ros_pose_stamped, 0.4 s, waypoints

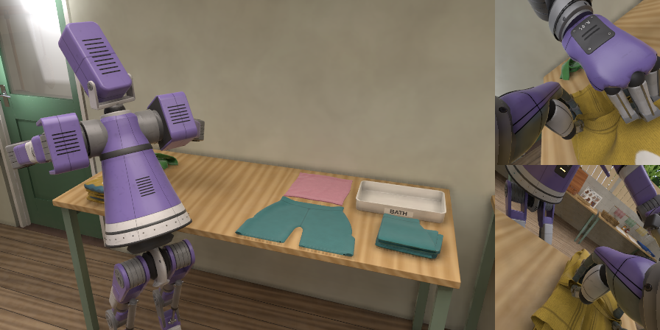R 419 -119 90, -4 6 -100, -55 83 7, 8, tips 16 40 121, 21 60 124, 4 64 124, -12 63 122. L 516 -71 91, -2 3 -100, -55 83 4, 7, tips 16 -40 121, 21 -61 124, 4 -64 124, -13 -63 122. Base. Camera -1304 418 879, 76 -52 -39, -57 -82 -1
right_pose: {position: {x: 0.4192, y: -0.1194, z: 0.0903}, orientation: {x: 0.287, y: -0.957, z: -0.033, w: 0.012}}
right_gripper: {position: 0.0077}
right_thumb: {thumb_x: 0.0160, thumb_y: 0.0397, thumb_z: 0.1215}
right_index: {index_x: 0.0208, index_y: 0.0604, index_z: 0.1240}
right_middle: {middle_x: 0.0040, middle_y: 0.0645, middle_z: 0.1242}
right_ring: {ring_x: -0.0124, ring_y: 0.0634, ring_z: 0.1220}
left_pose: {position: {x: 0.5162, y: -0.0706, z: 0.0910}, orientation: {x: 0.287, y: -0.958, z: -0.017, w: 0.004}}
left_gripper: {position: 0.0074}
left_thumb: {thumb_x: 0.0162, thumb_y: -0.0400, thumb_z: 0.1212}
left_index: {index_x: 0.0208, index_y: -0.0605, index_z: 0.1236}
left_middle: {middle_x: 0.0042, middle_y: -0.0643, middle_z: 0.1243}
left_ring: {ring_x: -0.0127, ring_y: -0.0631, ring_z: 0.1219}
base: {forward: 0.0000, left: 0.0000, turn_left: 0.000}

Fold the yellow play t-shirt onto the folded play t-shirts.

right_pose: {position: {x: 0.4199, y: -0.1200, z: 0.0893}, orientation: {x: 0.287, y: -0.957, z: -0.033, w: 0.012}}
right_gripper: {position: 0.0000}
right_thumb: {thumb_x: 0.0161, thumb_y: 0.0450, thumb_z: 0.1201}
right_index: {index_x: 0.0208, index_y: 0.0548, index_z: 0.1230}
right_middle: {middle_x: 0.0040, middle_y: 0.0595, middle_z: 0.1234}
right_ring: {ring_x: -0.0124, ring_y: 0.0583, ring_z: 0.1211}
left_pose: {position: {x: 0.5168, y: -0.0718, z: 0.0912}, orientation: {x: 0.287, y: -0.958, z: -0.017, w: 0.004}}
left_gripper: {position: 0.0000}
left_thumb: {thumb_x: 0.0162, thumb_y: -0.0437, thumb_z: 0.1201}
left_index: {index_x: 0.0208, index_y: -0.0559, index_z: 0.1227}
left_middle: {middle_x: 0.0042, middle_y: -0.0604, middle_z: 0.1231}
left_ring: {ring_x: -0.0127, ring_y: -0.0583, ring_z: 0.1220}
